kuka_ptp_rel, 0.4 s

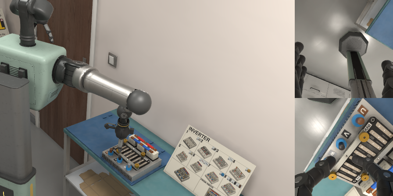R joints 75 112 -110 139 -56 -22 94, 211 -434 162, 9 2 -100, 97 24 9, 27, tips 0 -23 145, 23 103 129, 0 21 147, -23 103 129. L joints 150 37 -119 113 -84 46 -114, 437 209 548, 0 0 -100, 0 -100 0, 126, tips 0 76 145, 23 -74 147, 0 -74 147, -23 -74 147. Torso joints 920. Base. Camera -1084 -878 1239, 84 22 -49, 33 -93 14

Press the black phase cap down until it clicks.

R: PTP_REL {A1 7.49, A2 3.23, A3 4.16, A4 4.56, A5 -13.67, A6 4.56, A7 5.86}
R: GRIP(58.8)
R: SET_thumb({thumb_x 0.0, thumb_y -13.8, thumb_z 0.1})
R: SET_middle({middle_x 0.0, middle_y 14.3, middle_z 0.1})
L: PTP_REL {A1 0.24, A2 -0.09, A3 0.02, A4 -0.13, A5 -0.18, A6 0.24, A7 -0.16}
SET_torso({t1 -1.8})
